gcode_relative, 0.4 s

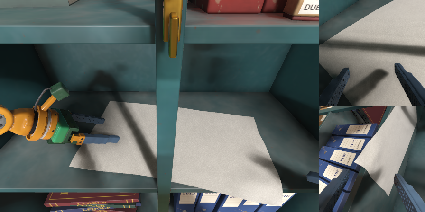R 256 -280 51, 66 48 -57, 50 29 82, 80. L 451 147 26, 50 -60 -63, -77 -64 0, 80. Head 0 38. Camera 138 0 352, 79 0 -61, 0 -100 0

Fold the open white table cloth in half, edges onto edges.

T1 G91 G1 X-4.7 Y-0.7 Z-24.4 A-1.7 B-1.5 C2.0 S79.7
